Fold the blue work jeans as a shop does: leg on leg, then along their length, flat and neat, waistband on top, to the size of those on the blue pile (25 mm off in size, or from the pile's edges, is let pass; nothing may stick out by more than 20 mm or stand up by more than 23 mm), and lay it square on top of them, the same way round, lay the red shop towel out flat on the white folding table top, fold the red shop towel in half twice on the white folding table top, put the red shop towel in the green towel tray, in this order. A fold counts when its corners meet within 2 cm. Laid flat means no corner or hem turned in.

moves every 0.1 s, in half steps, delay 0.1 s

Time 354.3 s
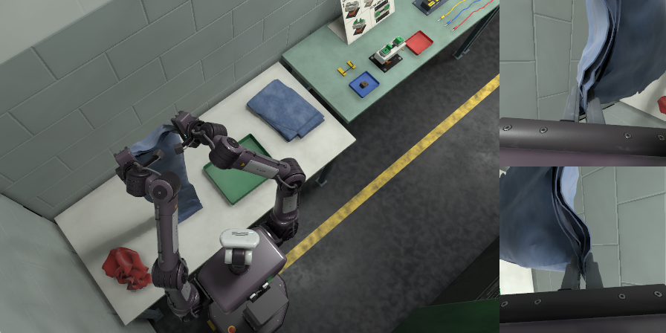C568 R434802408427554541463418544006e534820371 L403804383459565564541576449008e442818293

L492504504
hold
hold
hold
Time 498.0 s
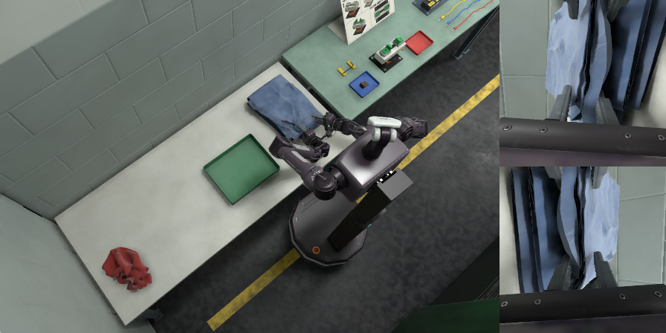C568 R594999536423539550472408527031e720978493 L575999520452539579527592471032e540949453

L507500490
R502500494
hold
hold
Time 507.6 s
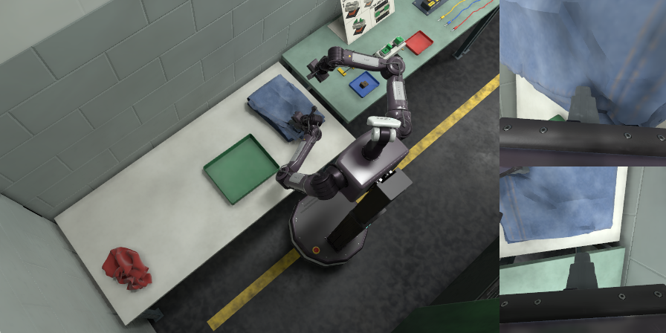C568 R582969565474593527435463567000e672914540 L561999528450579536564562454000e550986428

L499506497
hold
hold
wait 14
L502484497
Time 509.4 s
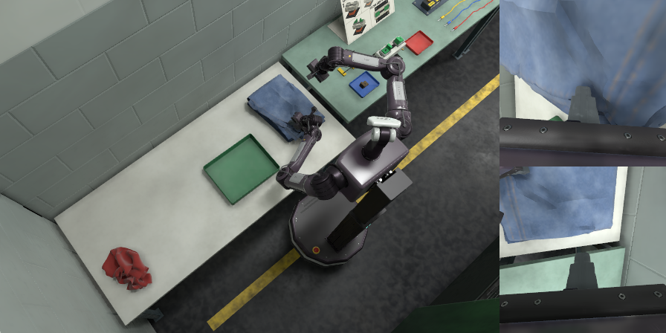C568 R582969565474593527435463567000e672914540 L561999528450579536564562454000e550986428

L502470497
L499468497
L498470499
L498470499
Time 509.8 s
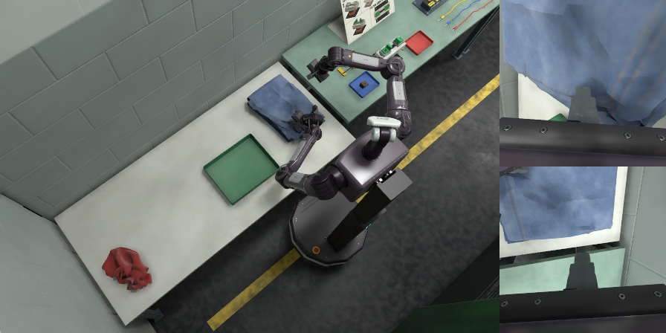C568 R582969565474593527435463567000e672914540 L561999528450579536564561454000e549985429

L499468497
L499468497
L501468498
L501480498
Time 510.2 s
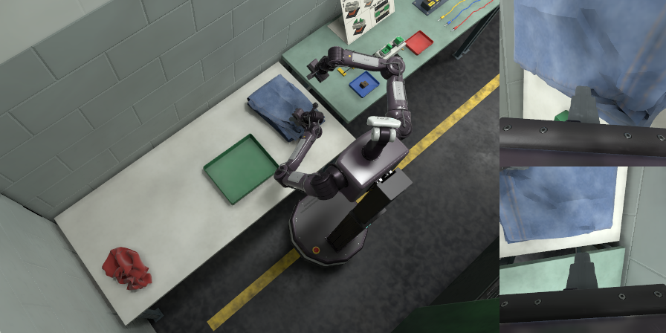C568 R582969565474593527435463567000e672914540 L561999528450579536564562454000e548983430

hold
hold
R499496497 L499498497
R499488497e494484498 L499488497e505490506
R501474496e496470499 L501474496e505474506
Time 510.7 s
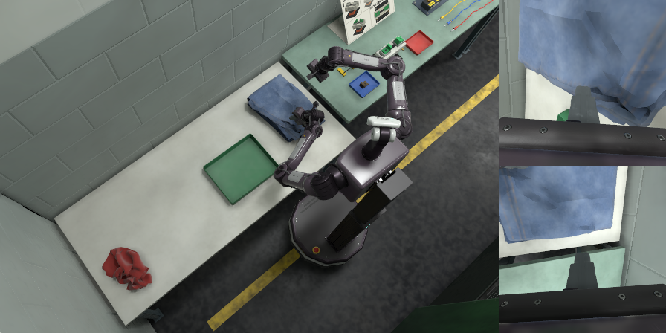C568 R582969565474593527435463567000e672914540 L561999528450579536564561454000e547983430

R501460496e494462501 L501460496e505464503
R501450496e493458500 L501450496e503460502
R501448496e491456499 L499450497e503460502
R501452496e493458500 L499454497e503462502
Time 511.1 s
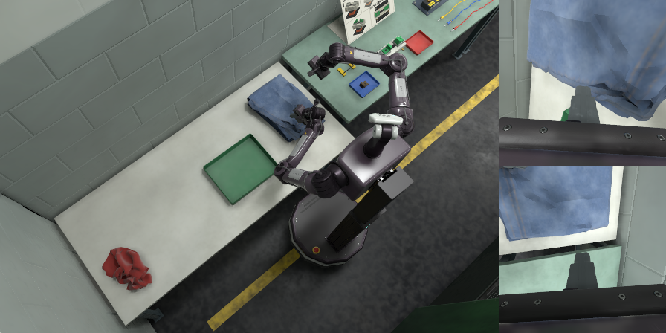C568 R582961565474593527435463567000e672905539 L561999528450579536564561454000e547975431

R499462497e493464500 L499460497e504464501
R499462497e493464500 L499460497e504464501
R499460497e493462500 L499460497e504464501
R501464496e494464501 L499466497e507466500
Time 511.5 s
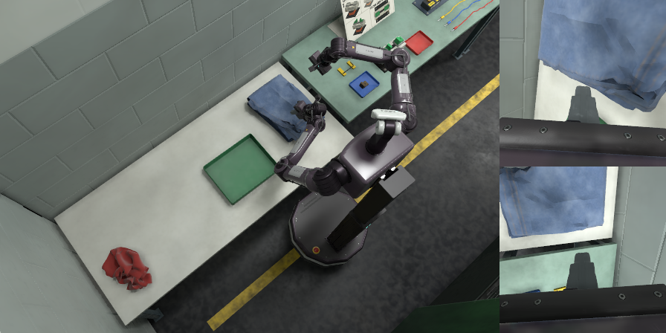C568 R582951565474593527435463567000e672896539 L561998528450579536564561454000e547966431

R501476496e494470501 L501476496e508470498
hold
hold
hold
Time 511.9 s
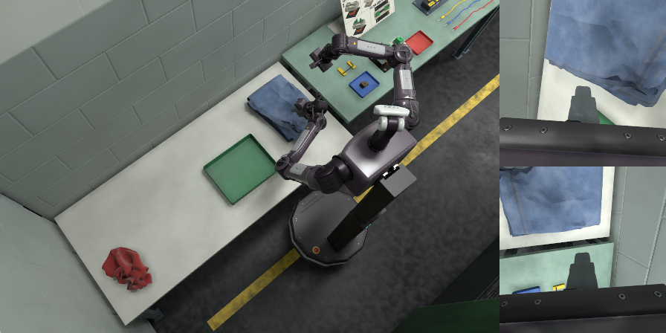C568 R582946565474593527435463567000e672890539 L561993528450579536564562454000e547960431

hold
R499496494 L499498497
B500501500
B500504500
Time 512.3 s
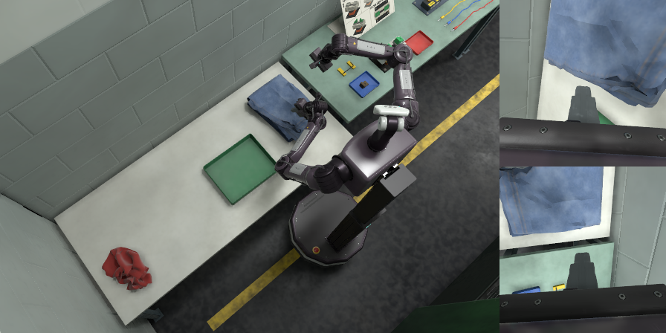C568 R582947565474593527435463567000e672890539 L561993528450579536564561454000e547960431

B500510500
B500516501
R495496494501500498500 B499522501
B499528501
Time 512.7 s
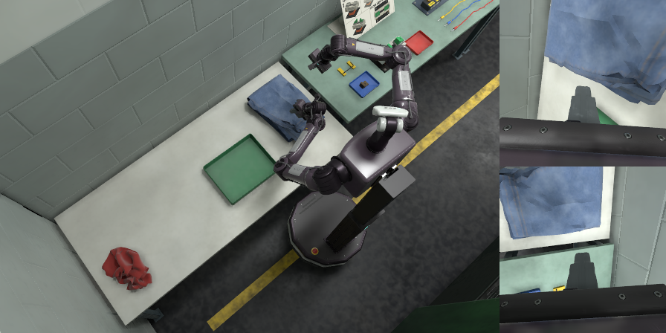C568 R578947562473593526435463566000e666890535 L557993525450579536564562454000e542960426

B499533501
B500538501
B499542501
R499500497 B499546502
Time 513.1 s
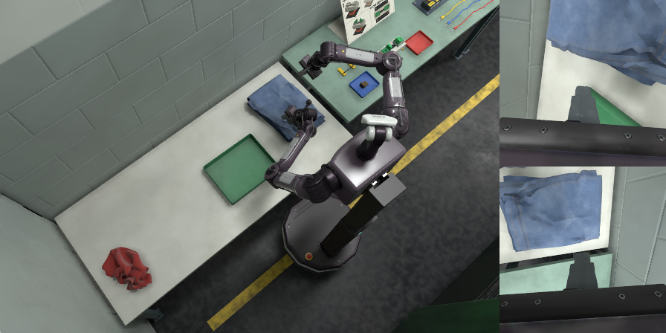C568 R567946553474593527435463566000e657890528 L546993516450579536564562454000e533960419

B499551502
B499555502
B499558502
B499562502
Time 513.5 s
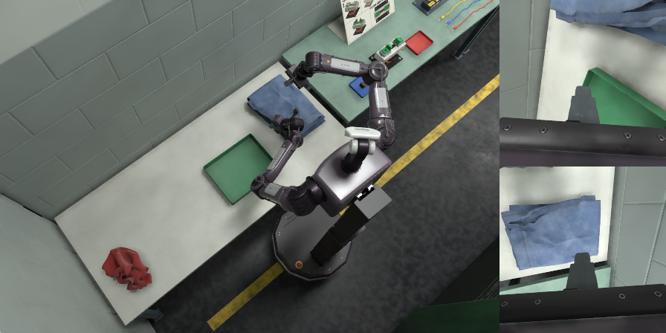C568 R549947539474593526435463566000e639890514 L528993502450579536564562454000e515960404

R501498496 B499564502
B499566502
B499567502
B498568502
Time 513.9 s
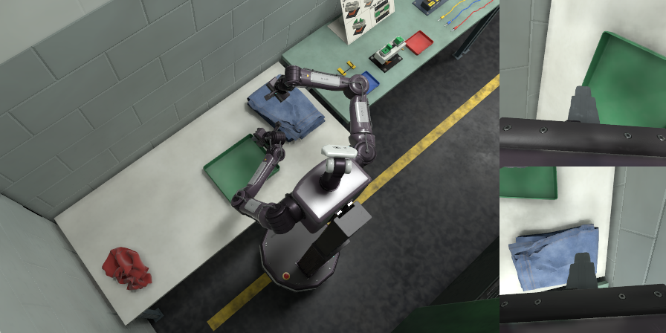C568 R526946521474593526434463565000e616890496 L505993484450579535565562455000e493960386

B498569502
B499570502
B499569503
B498568503
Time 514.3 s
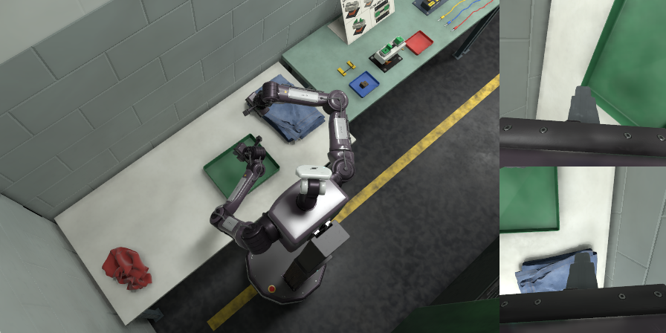C568 R498946498473593526434463565000e585890472 L477993461449579535565562455000e463960361

B498567502
B499565501
B499562502
B499559502
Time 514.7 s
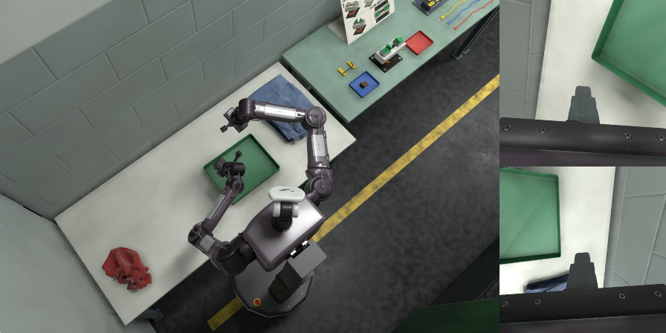C568 R474946478473593526433463564000e562890453 L454993441449579535565562456000e441960341

B499556502
B499553502
B499549502
B499545501
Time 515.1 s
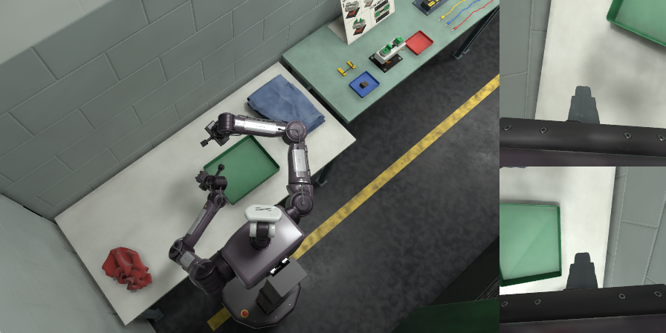C568 R454946462473593526433463564000e543890438 L434993425449579534566561456000e422960325

B499541501
B499535501
B500529501
B500525501
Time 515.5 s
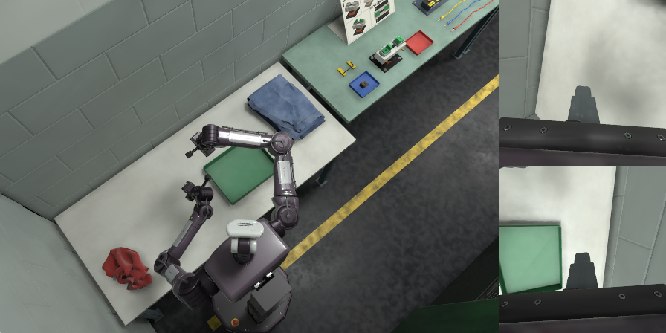C568 R441946451473593526433463564000e533890430 L422993414449579534566561456000e413960317

B500519501
B500513500
B500507500
hold
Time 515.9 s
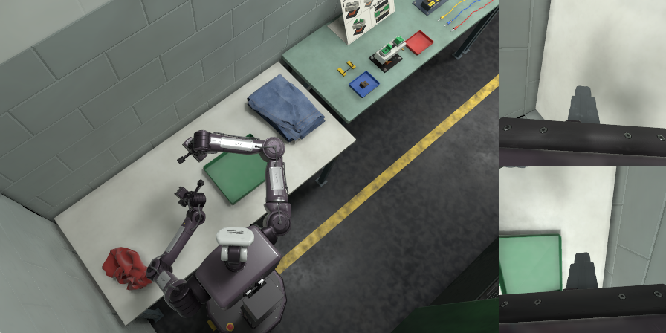C568 R434946446473593526432463564000e526890424 L415993408449579534566561457000e406960311

hold
hold
hold
hold
